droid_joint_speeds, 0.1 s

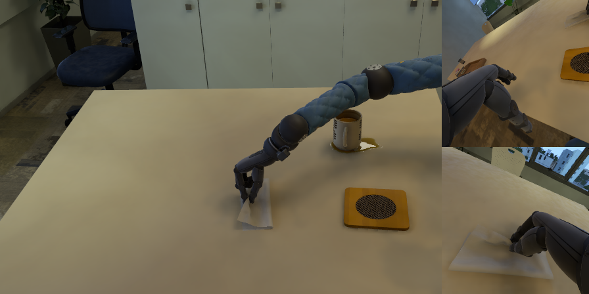R joints 80 47 -76 54 -130 57 -106, 701 -519 19, 24 14 -96, 59 -81 3, 0, tips 15 40 124, 24 51 125, 6 44 69, -13 41 62. L joints 91 5 -69 110 54 -116 89, 430 -42 174, 0 0 -100, -100 0 0, 96, tips 17 13 122, 29 -106 123, 6 -107 125, -18 -107 121. Torso joints 404. Camera 1383 420 926, -46 -70 -54, -80 59 -9

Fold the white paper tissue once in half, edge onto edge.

[0.00, 0.00, 0.00, 0.00, 0.00, 0.00, 0.00, 1.00, 0.000, 0.000, 0.000, 0.000, 0.000, 0.000, 0.000, 0.000, 0.000, 0.000, 0.000, 0.000, 0.00, 0.00, 0.00, 0.00, 0.00, 0.00, 0.00, 0.00, 0.000, 0.000, 0.000, 0.000, 0.000, 0.000, 0.000, 0.000, 0.000, 0.000, 0.000, 0.000, 0.000]
